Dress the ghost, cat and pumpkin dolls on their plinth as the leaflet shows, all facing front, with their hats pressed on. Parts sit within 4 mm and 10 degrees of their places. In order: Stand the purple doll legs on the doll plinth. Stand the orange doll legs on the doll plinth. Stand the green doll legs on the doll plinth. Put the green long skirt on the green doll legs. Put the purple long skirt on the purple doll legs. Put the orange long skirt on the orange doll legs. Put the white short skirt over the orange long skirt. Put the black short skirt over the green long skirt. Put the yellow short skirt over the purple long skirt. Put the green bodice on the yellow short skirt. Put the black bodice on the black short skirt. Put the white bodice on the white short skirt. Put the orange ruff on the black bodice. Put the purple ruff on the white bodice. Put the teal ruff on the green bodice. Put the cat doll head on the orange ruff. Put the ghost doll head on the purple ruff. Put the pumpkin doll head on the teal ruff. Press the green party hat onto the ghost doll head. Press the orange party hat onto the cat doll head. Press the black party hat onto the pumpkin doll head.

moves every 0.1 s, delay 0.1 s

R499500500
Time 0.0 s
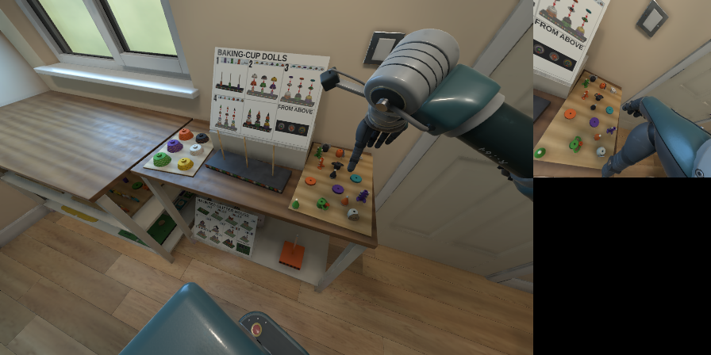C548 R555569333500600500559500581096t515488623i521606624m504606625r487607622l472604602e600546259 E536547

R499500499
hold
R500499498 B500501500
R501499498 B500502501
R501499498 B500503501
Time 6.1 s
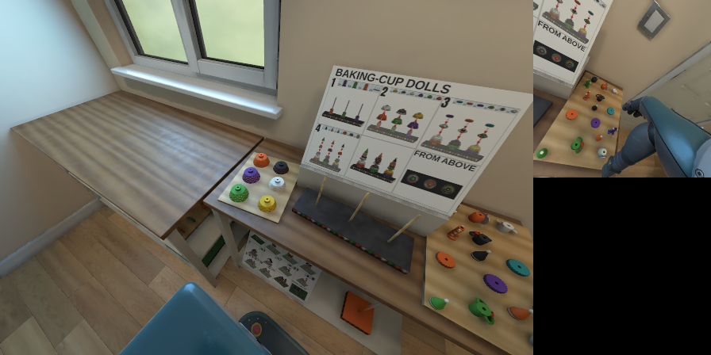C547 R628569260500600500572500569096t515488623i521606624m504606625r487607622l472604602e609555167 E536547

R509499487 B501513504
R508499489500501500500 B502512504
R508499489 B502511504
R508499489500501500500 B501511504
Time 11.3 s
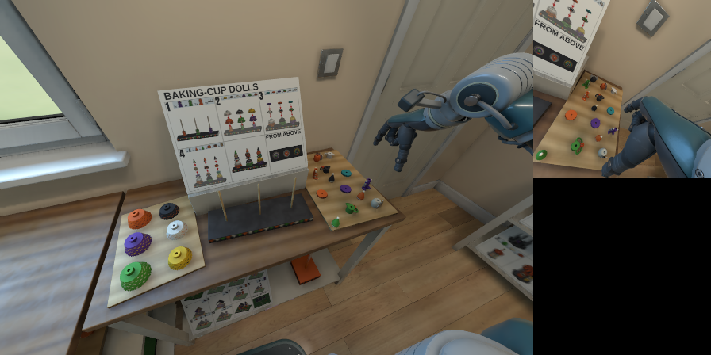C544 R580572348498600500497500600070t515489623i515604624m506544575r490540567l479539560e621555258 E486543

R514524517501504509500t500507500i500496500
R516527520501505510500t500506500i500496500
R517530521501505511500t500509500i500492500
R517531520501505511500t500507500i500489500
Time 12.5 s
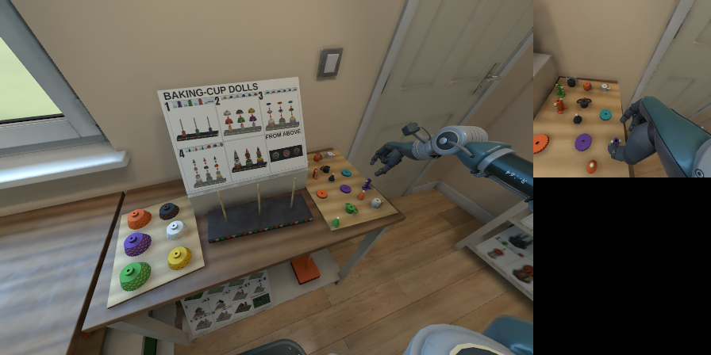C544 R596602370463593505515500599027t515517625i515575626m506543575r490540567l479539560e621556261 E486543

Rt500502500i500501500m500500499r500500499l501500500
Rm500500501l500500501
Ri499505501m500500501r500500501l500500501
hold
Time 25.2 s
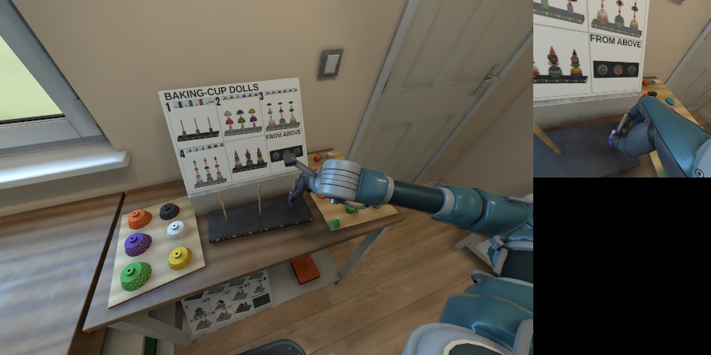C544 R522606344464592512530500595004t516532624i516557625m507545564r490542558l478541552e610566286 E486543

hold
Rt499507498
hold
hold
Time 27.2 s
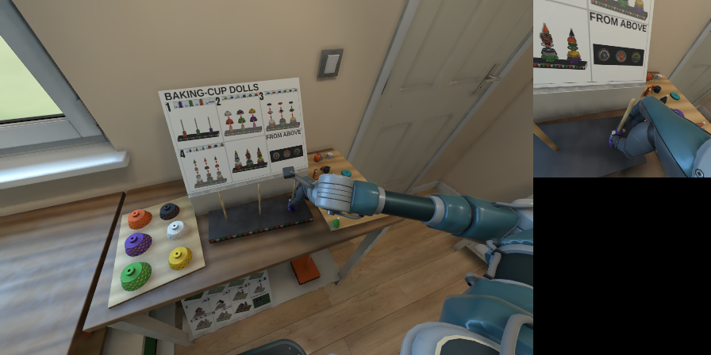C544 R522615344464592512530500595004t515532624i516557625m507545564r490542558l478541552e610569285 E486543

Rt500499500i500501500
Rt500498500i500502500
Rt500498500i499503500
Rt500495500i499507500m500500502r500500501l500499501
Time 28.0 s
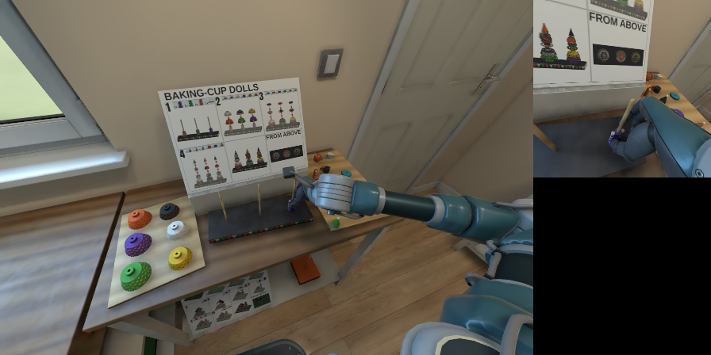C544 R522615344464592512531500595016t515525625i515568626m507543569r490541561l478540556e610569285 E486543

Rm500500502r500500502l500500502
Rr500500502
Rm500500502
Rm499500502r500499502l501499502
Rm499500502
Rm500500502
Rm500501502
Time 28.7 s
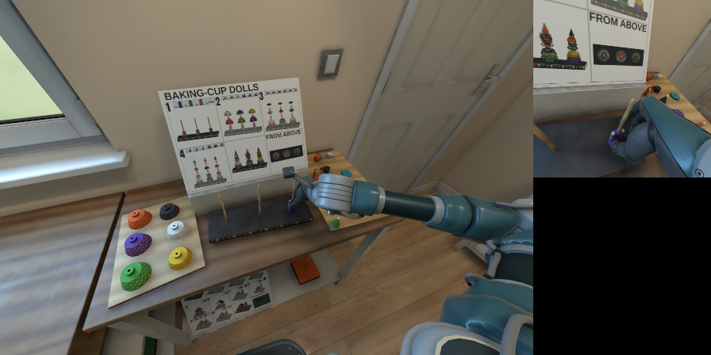C544 R522615344464592512530500595017t515524625i515569626m506543573r490540566l479539560e610569285 E486543

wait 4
R500500499
hold
hold
hold
R502496497t500499500i500501500
R506492496t500498500i500502500
R512485497t500497500i500503500
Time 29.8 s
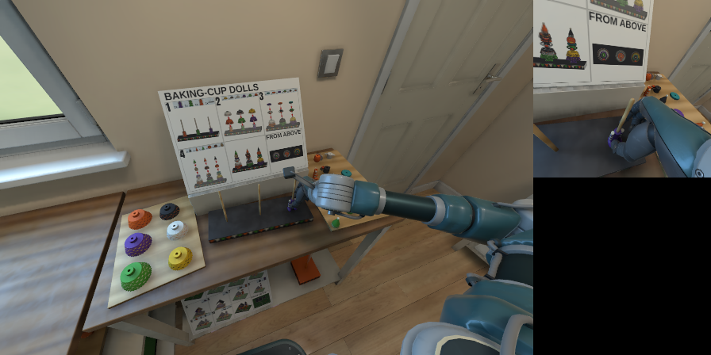C544 R523615343464593512530500595018t515524625i515570626m506544574r490540566l479539560e611568285 E486543

R519480500500499500500t500498500i499501500
R528478507500497499500t500497500i499503500
R534478515500495499500i500502500
R536479519500494500500t500496500i500504500
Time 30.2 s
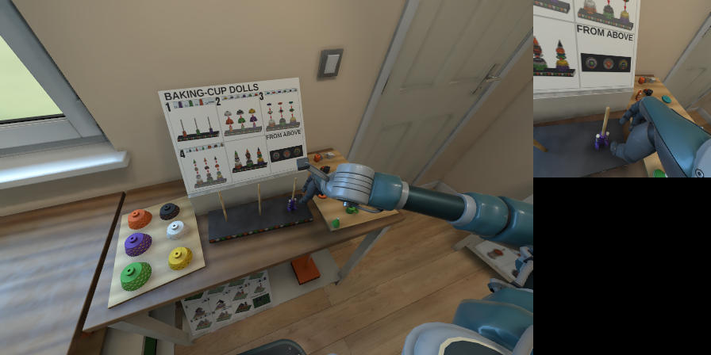C544 R531607344464593511529500596022t515521625i515572626m506544574r490540566l479539560e615563277 E486543

R534482522500494500500t500499500i500501500
R527490530501494500500t501498500i500502500
R520499538501495500500
R513506541500496500500t500499500
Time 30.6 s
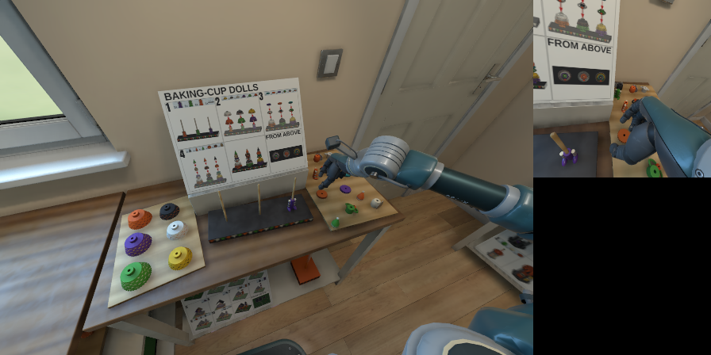C544 R545601355463593508520500598026t515519625i515575626m506544574r490540566l479539560e618559270 E486543

R510507541500497499500
R508507539500497499500
R507508537501498500500e489506522
R502512532501499500500
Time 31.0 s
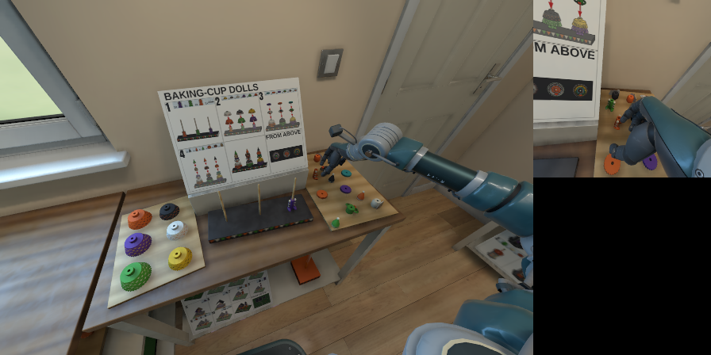C544 R550604372463593505514501599027t515518625i515576626m506544574r490540566l479539560e614563278 E486543

R498515526
R496518518
R497518511
R498517505
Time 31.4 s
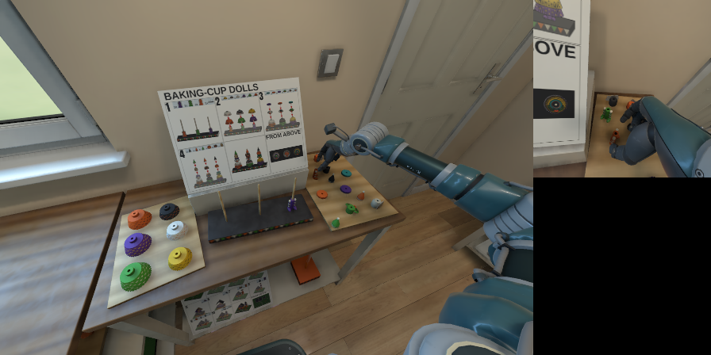C544 R550610384463593505513500599027t515518625i515576626m506544574r490540566l479539560e609566286 E486543

R499514502
R500510500
R500507499
hold
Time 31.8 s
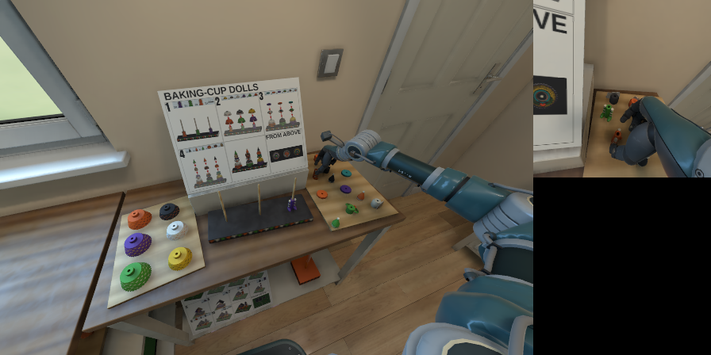C544 R550616386463593505513500599027t515518625i515576626m506544574r490540566l479539560e608568288 E486543

hold
hold
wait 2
R499502498t500501500i500498500
R499504498t500503500i500497500
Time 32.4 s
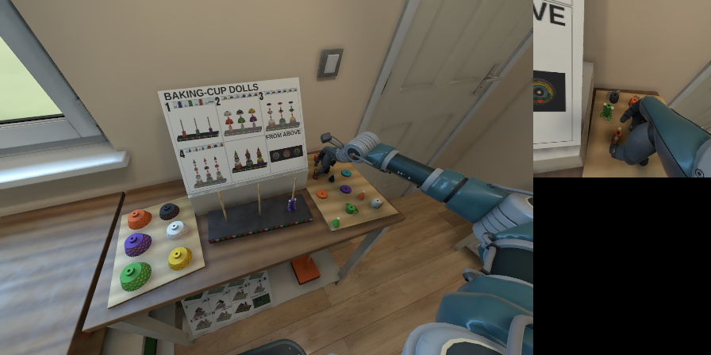C544 R550617386463593505513500599027t515518625i515576626m506544574r490540566l479539560e608568288 E486543

R499505498500501500500t500505499i500495499m500500499r500500499l500500499
R499505498t500502500i500498500m500499500r499500500l500499500
R499503498500501500500m500500501r500500501
Rt500499500i500501500m500500501r500500501
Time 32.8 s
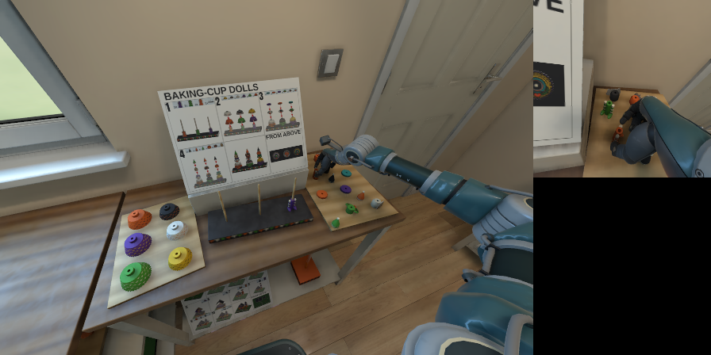C544 R550620386463593505514500599022t515521624i515573625m506543574r490540566l479539559e608569288 E486543

hold
Rt500503500i500496500l500501500
Rt500505500
Ri500495500
Rt500504500i500494500
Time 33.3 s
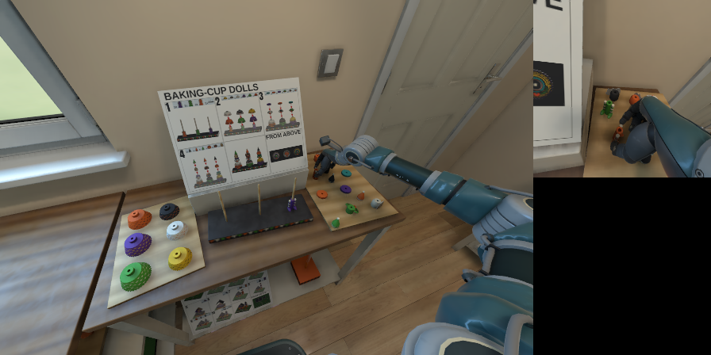C544 R550620386463593506515500599019t515523624i515571626m506543575r490540567l478539560e608569288 E486543

Rt500504500i500495500
Rt500504500i500495500
Rt500501499i500497499r500500499
Rt500505499i500493498m500500498r500500498l501500499
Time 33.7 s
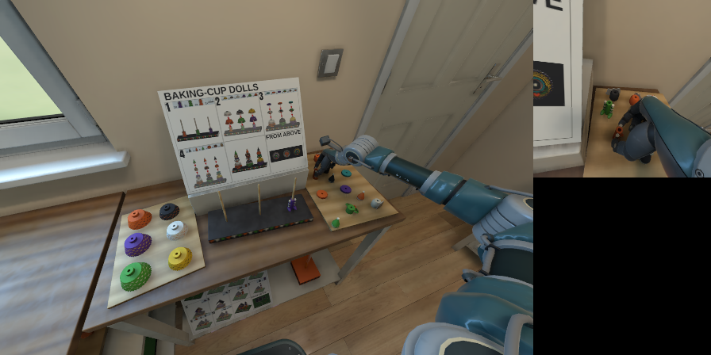C544 R550620386463593506515500599013t515527625i515566626m506543575r490540567l478539560e608569288 E486543

Rt501507498i501492498m500500497r500500497l501500497
Rm500500497r500500497
Rt500508498m500500497r500500497l500500497
Rm500500497r500500497
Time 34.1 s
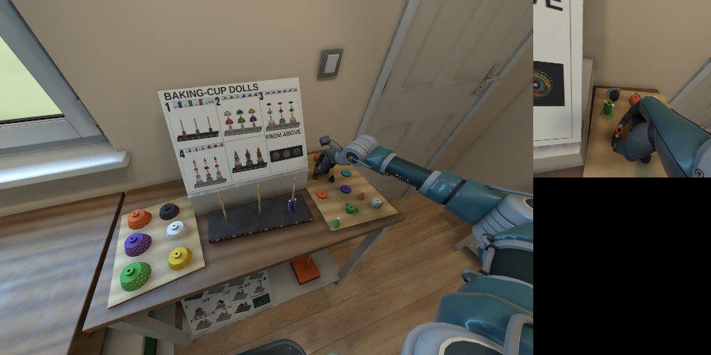C544 R550620386463593506515500599012t515527624i515564625m506543572r490540564l479539557e608569288 E486543

Rt500506499i500494499m500500497r500500497l500500498
Rt500504500i500496499m500500497r500501498l500501498
R499495499
R499489499
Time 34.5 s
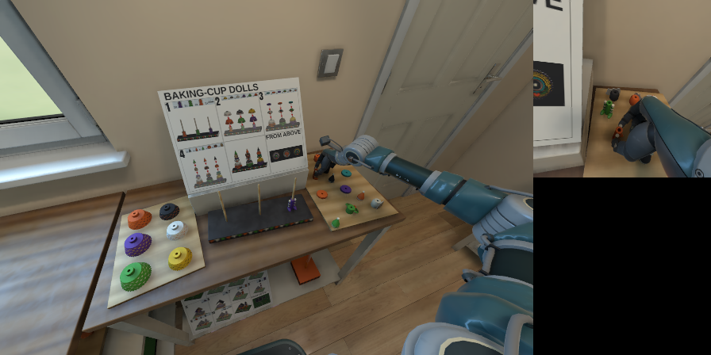C544 R550620386463593506515500599012t515527624i515565626m506544568r490540560l479540554e608569288 E486543

R499480498t501505499l500500501
R499472496
R498465491501502500500
R496462484500504500500
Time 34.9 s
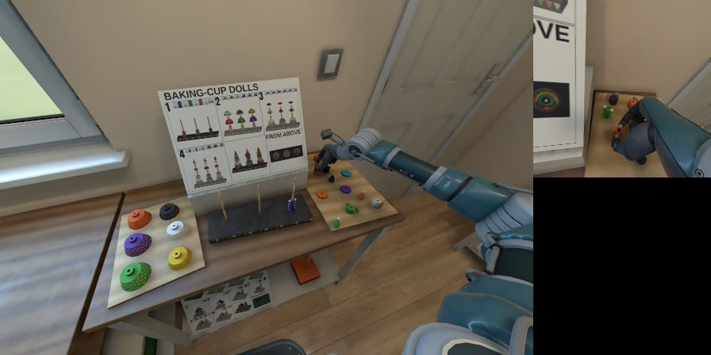C544 R550612385463593506515500599012t515527625i515565625m506544567r490541560l478540555e609567287 E486543

R493463476500506500500
R492466470500508500500
R491468468500509500500
R492467469500509500500t500505499i501495499m500500501
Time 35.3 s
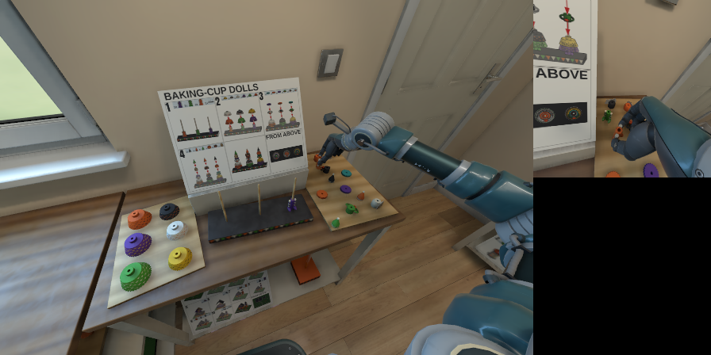C544 R548597376464593509524499597012t515527625i515565626m506544567r490541560l478540555e612563283 E486543

R492468469499509500500t499506498i501494498m500501500r500501500l501500499
R492468468499509500500t499508498i501492498r500501499
R487471468499510500500t500508498m500500498
R480475468500511500500m500500498r500501498l500501499
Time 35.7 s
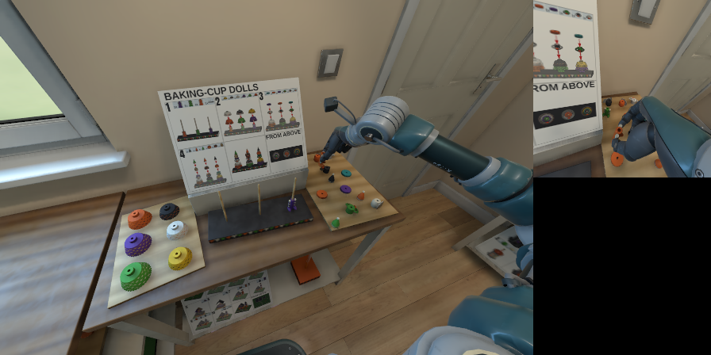C544 R545583364465593514537499593012t514527624i515564625m506544567r490541560l479540554e614560280 E486543

R471481471500512500500l500501498e488495523
R464488473499513500500t501508498e479495534
R460492475499514500500
R460494475499514500500
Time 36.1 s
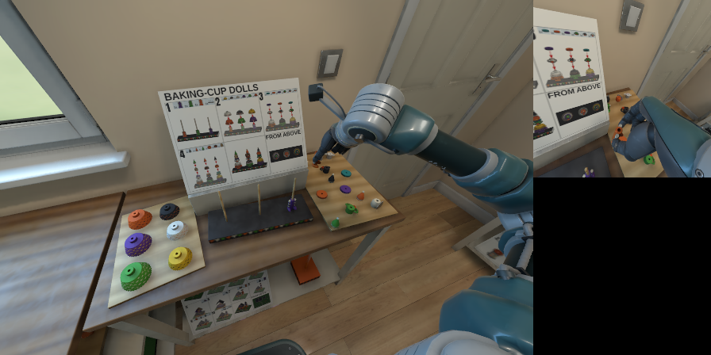C544 R534575352468592521553499585012t514528624i515564625m507544565r490542558l479541552e608558289 E486543

R459494475499514500500
R456495476499514500500e457465537
R453498481499515500500e454441528
R455499486499516499500e449438522
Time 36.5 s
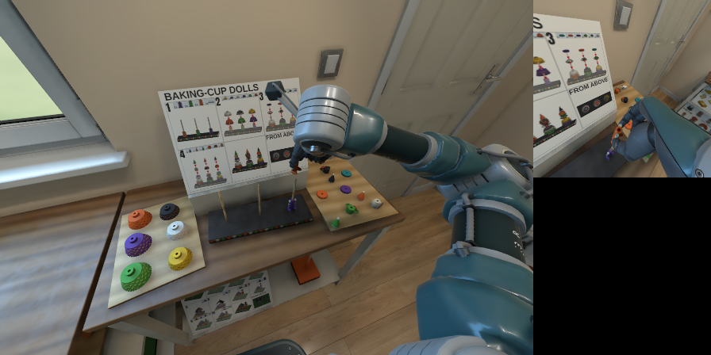C544 R518573341472592526569500572011t514528624i515564625m507544565r490542558l479541552e592552307 E486543

R457502488499516499500e444450518
R458503490500516500500e443459513
R458502490500516500500e441466509
R458500490500516500500e441469503
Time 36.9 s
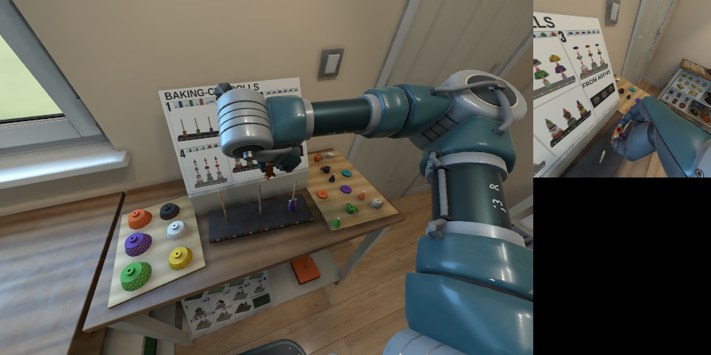C544 R500574337480593532585500553011t514528624i515564625m507544565r490542558l479541552e568529315 E486543

R459501490500515500500e443471498
R461502490500513500500e446473493
R464501490500510501500e452475488
R467501491500507501500e459477485
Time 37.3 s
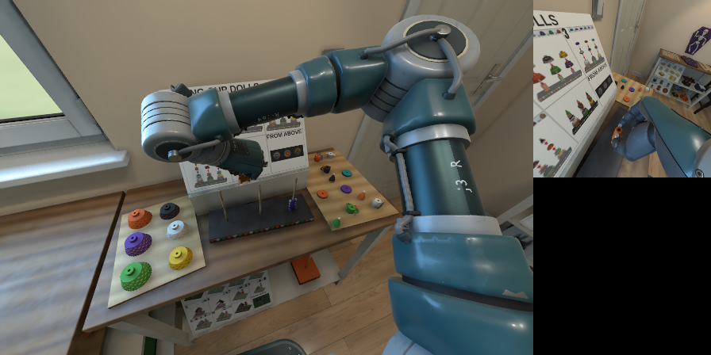C544 R483574333488593536594499533011t514528624i515564625m507544565r490542558l479541552e543516314 E486543

R473501492e466482485
R477503492500501500500e473487487
R483505494t501506499i501493499m500500499e479492491
R488505496t501504499i501495499m500500501l500499501e485495494
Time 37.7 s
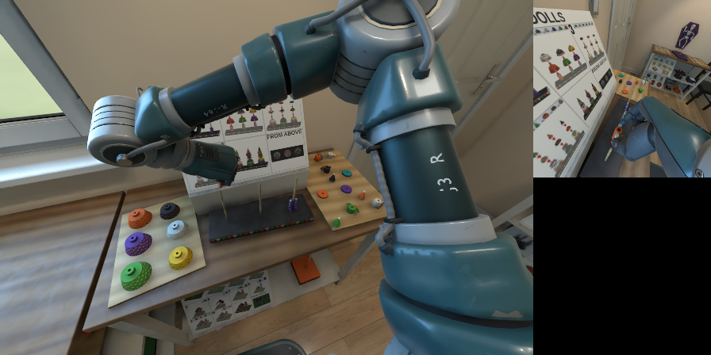C544 R471575330490592537596500526011t514528624i515564625m507544565r490542558l479541552e528507308 E486543

R494505497r500499501l500499502e493499498
R498505498m500500502r500499502e497502500
Rm500500502
hold
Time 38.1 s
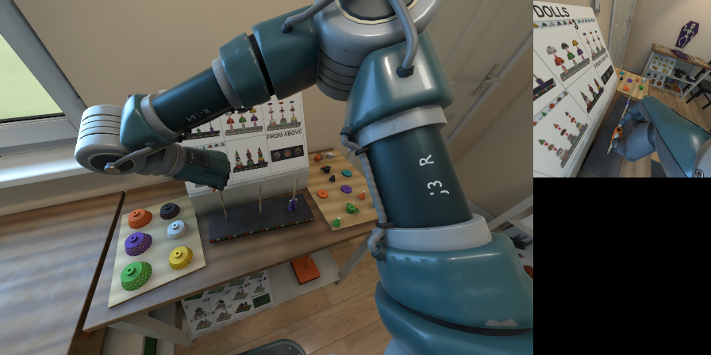C544 R468577329490592537596500526012t515527624i515564626m507544566r490541559l478540554e524506306 E486543

hold
hold
hold
R500500499
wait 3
R500501499500503500500
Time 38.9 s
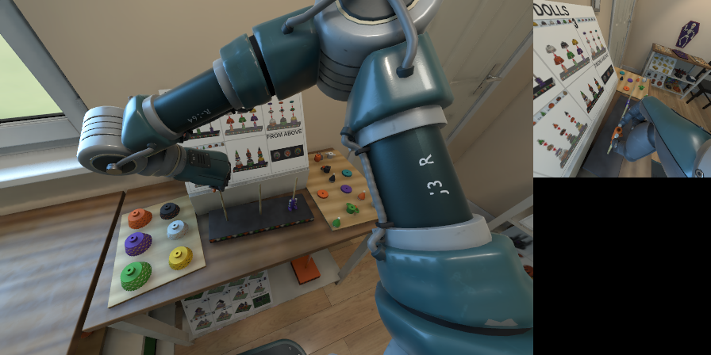C544 R468578329490592537596500527012t515527624i515564626m507544568r490541560l478540554e524506306 E486543

R500502498500504500500
R500504498500504500500
R500505498
R500506499
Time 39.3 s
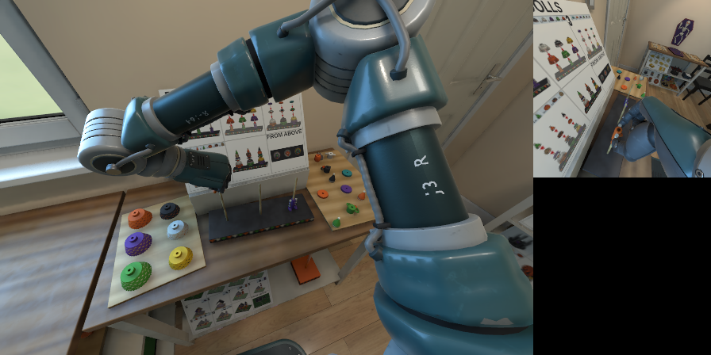C544 R469579329492592537598500522012t515527624i515564626m507544568r490541560l478540554e523507307 E486543

R499505499
R499505499
R499505499
R500506498
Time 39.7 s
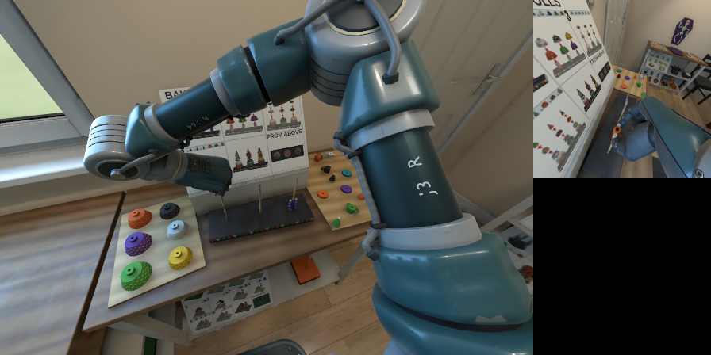C544 R469581329492593537598500522008t515530624i516561625m507544568r490541560l478540554e522508307 E486543

R500505498r500500501l501500501
R500503499
hold
Ri500499500
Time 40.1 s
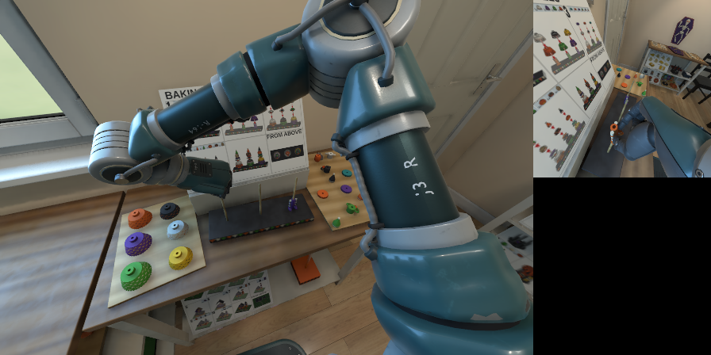C544 R469583329492592537598500522005t515532623i516560624m507544568r490541561l479540555e522509308 E486543

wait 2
Rt500500501i499500500m500500501
Rt500496501i499505500m500499503r500500502l500500502
Rt500491501i499511501m500500505r500498503l500498503
Rt500490501i499512501m499500505r500498504l500498503
